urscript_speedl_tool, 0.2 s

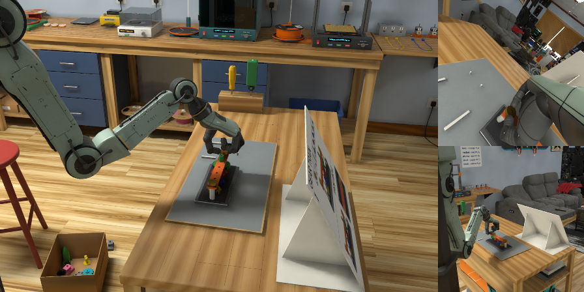R 25 667 1203, 1 100 -1, 100 -1 8, 10, tips 24 35 129, 24 76 130, 8 54 84, -13 51 74. Base. Camera 740, 1 47 88, 100 -1 0

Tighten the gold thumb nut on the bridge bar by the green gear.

speedl(in_tool([0.000, 0.000, 0.000, 0.00, 0.00, 0.00]), a=5)
rq_move(223)
set_thumb([-0.008, -0.010, 0.001])
set_index([0.010, 0.011, 0.001])
set_middle([0.000, 0.000, 0.000])
set_ring([0.000, 0.000, 0.000])
set_base([0.000, 0.000, 0.00])
